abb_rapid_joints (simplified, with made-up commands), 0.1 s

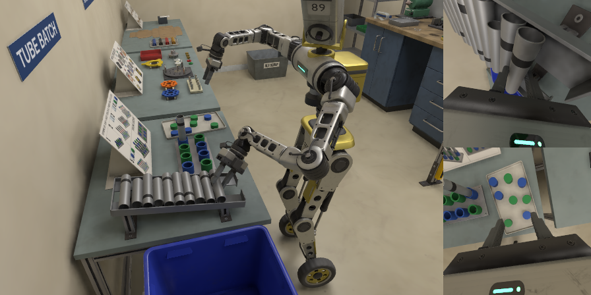R joints 96 77 -90 110 81 -73 31, 474 -362 1067, 42 3 -91, 7 -100 0, 56. L joints 46 46 -72 111 6 -93 -15, 498 278 913, 63 46 -63, -69 -5 -73, 35. Torso joints 466. Base. Camera 576 1165 1665, -9 -83 -55, -99 13 -4
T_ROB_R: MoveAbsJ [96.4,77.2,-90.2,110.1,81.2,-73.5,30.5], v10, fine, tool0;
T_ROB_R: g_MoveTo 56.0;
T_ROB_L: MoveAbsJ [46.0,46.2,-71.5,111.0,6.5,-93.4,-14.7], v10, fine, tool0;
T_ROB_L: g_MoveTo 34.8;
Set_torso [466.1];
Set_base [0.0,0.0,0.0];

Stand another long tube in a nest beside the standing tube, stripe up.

T_ROB_R: MoveAbsJ [96.4,77.2,-90.2,110.0,81.2,-73.4,30.4], v10, fine, tool0;
T_ROB_L: MoveAbsJ [47.3,45.3,-67.9,115.0,9.5,-97.1,-13.1], v200, fine, tool0;
T_ROB_L: g_MoveTo 24.8;
Set_base [-0.1,0.0,0.0];
